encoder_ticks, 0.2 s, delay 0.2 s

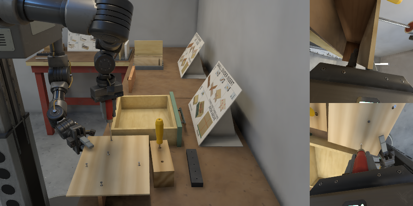R joints 86 13 -117 119 -67 -17 70, 370 -112 1006, 0 0 -100, -83 -56 0, 27. L joints 0 -2 -80 62 36 22 -75, 301 -172 888, 68 -73 0, 0 0 100, 22. Torso joints 939. Base. Camera 560 -995 1469, -1 91 -42, 100 2 0
3023,2192,722,3407,1280,1857,2849,27,2045,2030,1140,2755,2455,2301,1190,22,939,0,0,2048

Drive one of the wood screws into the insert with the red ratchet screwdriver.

2985,2208,756,3389,1251,1839,3494,0,2046,2031,1139,2759,2454,2296,1190,22,937,0,0,2048
